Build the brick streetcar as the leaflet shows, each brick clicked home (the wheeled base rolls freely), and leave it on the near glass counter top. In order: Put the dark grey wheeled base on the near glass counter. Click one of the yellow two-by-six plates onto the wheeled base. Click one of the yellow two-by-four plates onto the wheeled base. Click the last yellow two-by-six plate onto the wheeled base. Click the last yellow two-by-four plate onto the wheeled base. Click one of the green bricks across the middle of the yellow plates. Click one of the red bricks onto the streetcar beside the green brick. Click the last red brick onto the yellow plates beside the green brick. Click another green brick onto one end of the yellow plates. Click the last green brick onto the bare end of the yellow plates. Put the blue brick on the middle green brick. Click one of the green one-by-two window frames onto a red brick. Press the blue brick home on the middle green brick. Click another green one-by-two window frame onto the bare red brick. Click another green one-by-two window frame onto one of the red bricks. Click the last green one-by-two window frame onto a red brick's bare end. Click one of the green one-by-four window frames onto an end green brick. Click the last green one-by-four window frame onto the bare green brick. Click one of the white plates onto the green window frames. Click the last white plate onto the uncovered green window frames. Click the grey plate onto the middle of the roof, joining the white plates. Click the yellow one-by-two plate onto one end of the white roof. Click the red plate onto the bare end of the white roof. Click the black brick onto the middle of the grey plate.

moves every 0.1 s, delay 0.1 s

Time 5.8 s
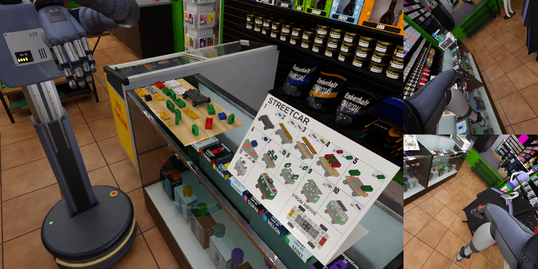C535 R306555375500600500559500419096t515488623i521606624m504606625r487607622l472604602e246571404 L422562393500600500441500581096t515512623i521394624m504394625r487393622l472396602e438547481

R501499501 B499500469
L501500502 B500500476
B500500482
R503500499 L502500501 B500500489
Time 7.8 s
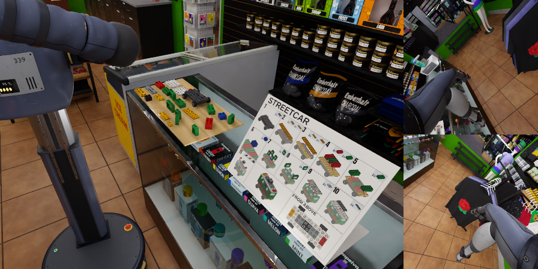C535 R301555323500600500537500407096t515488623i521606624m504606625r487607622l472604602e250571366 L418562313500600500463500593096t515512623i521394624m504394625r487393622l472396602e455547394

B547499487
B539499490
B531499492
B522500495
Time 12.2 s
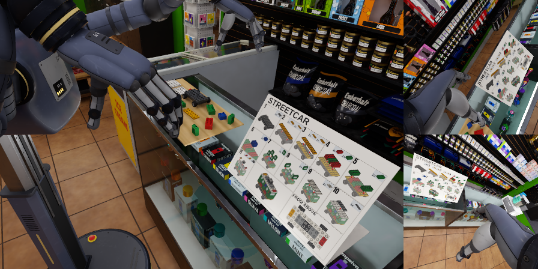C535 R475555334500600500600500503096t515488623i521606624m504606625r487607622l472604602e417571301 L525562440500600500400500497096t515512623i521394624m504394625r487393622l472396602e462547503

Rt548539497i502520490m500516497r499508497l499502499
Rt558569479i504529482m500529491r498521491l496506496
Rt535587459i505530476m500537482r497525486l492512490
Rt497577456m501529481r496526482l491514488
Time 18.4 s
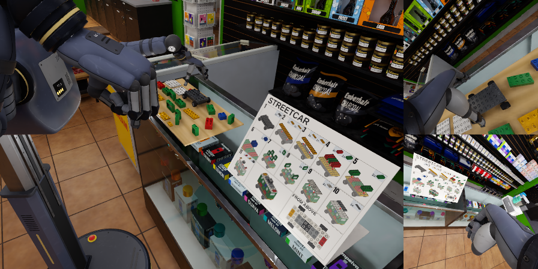C535 R475555334500600500600500503000t521544580i517548625m506543574r490540566l478539560e417571301 L493641560500600500415500447096t515512623i521394624m504394625r487393622l472396602e393607562

Li496500500m500547485r500538496l502520507
Li495500500m501554465r502562471l505551498
Lm502540454r502552450l507561471
Li498500500m502516466r503524452l505539452
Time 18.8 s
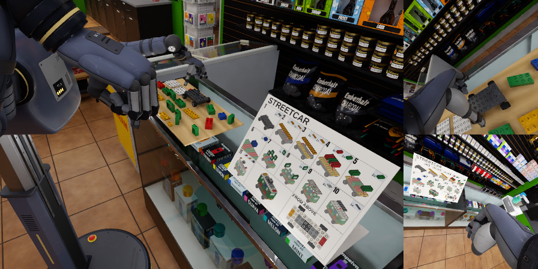C535 R475555334500600500600500503000t521544580i517548625m506543574r490540566l478539560e417571301 L493641560500600500415500447076t515512623i517395624m505448600r488448604l475436606e393607562

Ll502513463
Lm501501495l500499486
Ll501500498
L500505500500499500500t500492501i500508501m500500499l500499497
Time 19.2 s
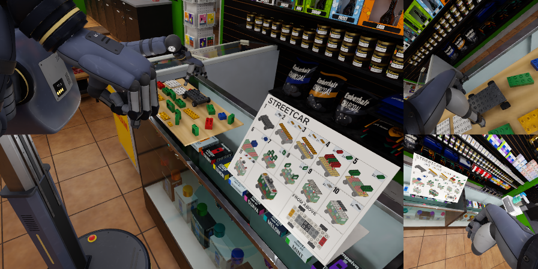C535 R475555334500600500600500503000t521544580i517548625m506543574r490540566l478539560e417571301 L493641560500600500415500447072t515512623i515394624m506456575r490460567l479462562e393607562

L500515500500499501500t500488502i500511502
L500524500t500492501
L500529500t500495500i500506500
L499530499t500497500
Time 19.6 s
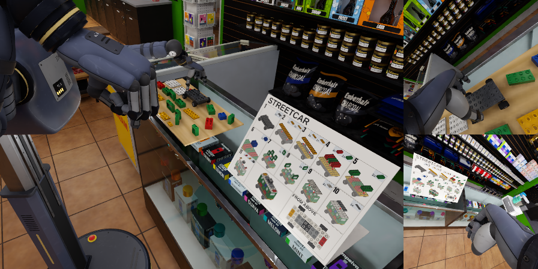C535 R475555334500600500600500503000t521544580i517548625m506543574r490540566l478539560e417571301 L493648560499600500416499446056t515502625i515405626m506456574r490460567l478461560e393609561

L499526499t500496500
L500520500t500491501i500508501m500500499r500500499
L500514500t500499500i499500500m500501500
L500509500
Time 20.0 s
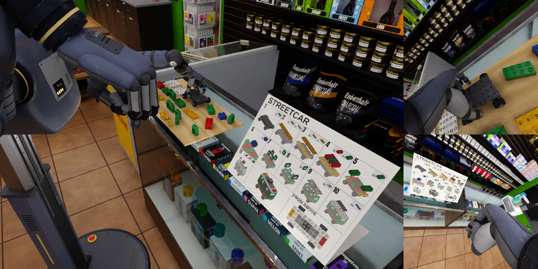C535 R475555334500600500600500503000t521544580i517548625m506543574r490540566l478539560e417571301 L493658560499600500416499446046t515495625i515412626m506456574r490460566l478461559e392613558

Lm500500501
Li500499500
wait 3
L500500500t500497500i501503500
Li500504500
Lt500496500i500504500
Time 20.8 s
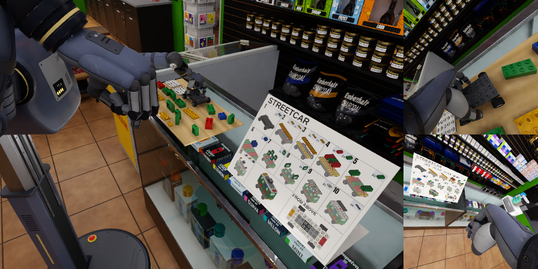C535 R475555334500600500600500503000t521544580i517548625m506543574r490540566l478539560e417571301 L493660560499600500416500446049t515497625i515410626m506457575r490460566l478461559e392614557

Lt500496500i500504500
Li500504500
Lt500497500i500504500
Lt500497500i500505500
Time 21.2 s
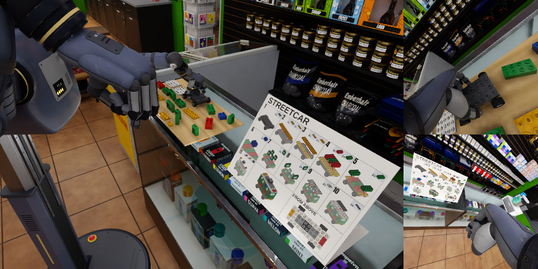C535 R475555334500600500600500503000t521544580i517548625m506543574r490540566l478539560e417571301 L493660560499600500416500446042t515493625i515415625m506457575r490460566l478461559e392614557

Lt500501500i500500499
Lt500493500i501508500m500500498l501500499
Lt500484499i501516499m500500497r500500497l501500497
Lt501478498i502522498m500500497
Lm500500497r500500497l501500497
Lt502477497i502522497m500500497r500500497l501500498
Lm500500497r500500497l500500498
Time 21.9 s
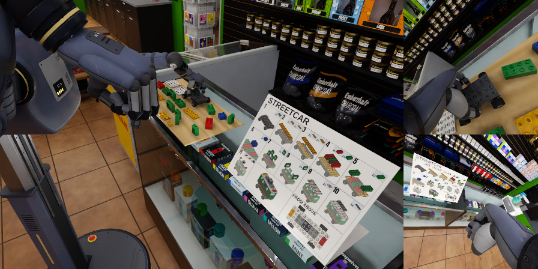C535 R475555334500600500600500503000t521544580i517548625m506543574r490540566l478539560e417571301 L493660560499600500416500446039t515491625i515418626m506456571r490460563l479461556e392614557

Lm500500497r500500497l500500498
L500497500
L500493500t501477497m500500497r500499497l500499498
L500486500
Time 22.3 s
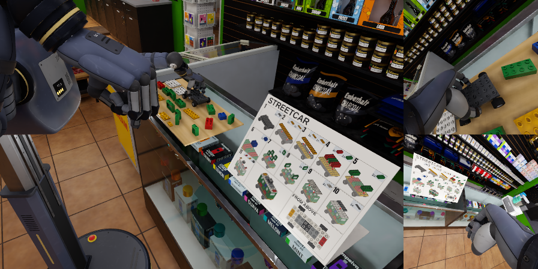C535 R475555334500600500600500503000t521544580i517548625m506543574r490540566l478539560e417571301 L493660560499600500416499446038t516491625i515418626m506456567r491460559l479461554e392614557

L500481500m500500497l500499498
L499476500r499499499
L499475500
L500483500m500499499r499499499l500499499
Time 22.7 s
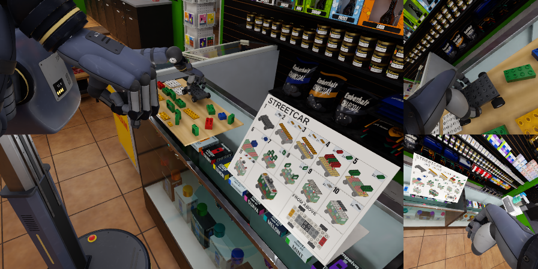C535 R475555334500600500600500503000t521544580i517548625m506543574r490540566l478539560e417571301 L493652560500600500416500446038t516491625i515418626m506456564r490459557l479459552e392612559

hold
L500499500
Lr500498499
R500501501 L500498499
